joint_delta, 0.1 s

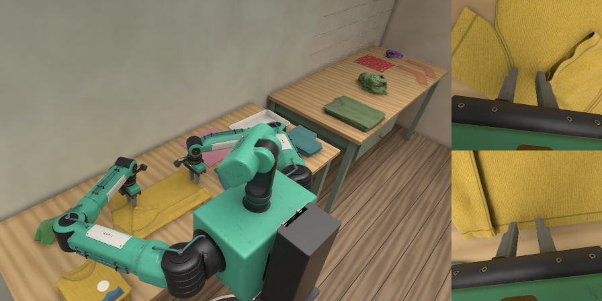R joints 77 43 -89 102 79 -84 -32, 574 -204 835, -1 0 -100, 100 1 -1, 28. L joints 79 25 -90 82 81 -84 -31, 651 95 831, 0 0 -100, -100 -1 0, 28. Torso joints 594. Base. Camera -313 540 1946, 54 -57 -62, -69 -72 6

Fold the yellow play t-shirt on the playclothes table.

R521476511442521484463500 L524476503446521489469500 T501 B500500500
